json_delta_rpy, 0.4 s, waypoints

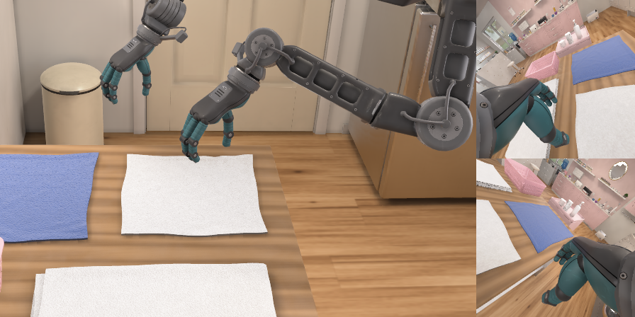R 337 -387 115, 0 0 -100, 99 -16 0, 69, tips 15 4 124, 21 88 126, 4 89 125, -12 89 122. L 432 10 202, 0 0 -100, -99 17 0, 69, tips 15 -5 124, 21 -88 126, 4 -89 125, -12 -89 122. Base. Camera 1266 932 968, -60 -60 -54, -74 67 7

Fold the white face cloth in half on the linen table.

{"right": {"position": {"x": -60.2, "y": 101.7, "z": -14.2}, "rotation": {"roll": 0.0, "pitch": -0.1, "yaw": -12.2}, "grip": 0.42, "thumb": {"thumb_x": 0.0, "thumb_y": 16.3, "thumb_z": 0.0}, "index": {"index_x": 0.0, "index_y": -12.6, "index_z": 0.0}, "middle": {"middle_x": 0.0, "middle_y": -12.7, "middle_z": 0.0}, "ring": {"ring_x": 0.0, "ring_y": -12.7, "ring_z": 0.0}}, "left": {"position": {"x": -37.7, "y": 28.3, "z": -38.2}, "rotation": {"roll": 0.1, "pitch": -0.1, "yaw": -11.9}, "grip": 0.47, "thumb": {"thumb_x": 0.0, "thumb_y": -10.8, "thumb_z": 0.1}, "index": {"index_x": 0.0, "index_y": 9.6, "index_z": 0.0}, "middle": {"middle_x": 0.0, "middle_y": 8.7, "middle_z": 0.0}, "ring": {"ring_x": 0.0, "ring_y": 13.7, "ring_z": 0.0}}}
